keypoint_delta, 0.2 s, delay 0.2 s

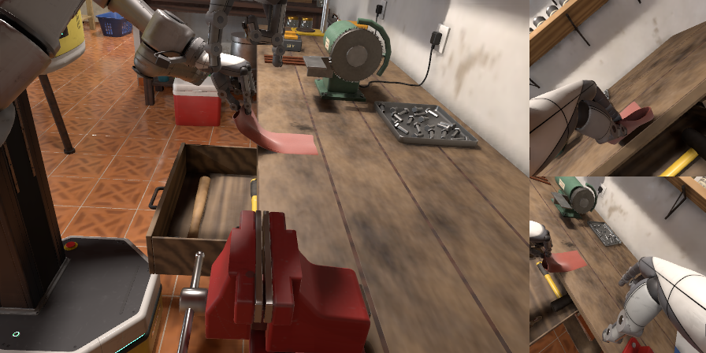R -16 141 577, 0 100 0, 90 0 44, 57, tips 10 1 134, 16 101 135, 7 47 80, -11 43 71. L -23 317 843, 39 92 -4, -91 39 13, 0, tips 17 -41 135, 19 -57 136, 7 -49 68, -11 -47 60. Camera 613, 4 50 86, 100 -7 0

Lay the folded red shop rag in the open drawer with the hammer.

R500500500504500502495500498t500500500i500500500m500500500r500500500 L513463487447510501448519494t503478492i503521491m500500500r500501500
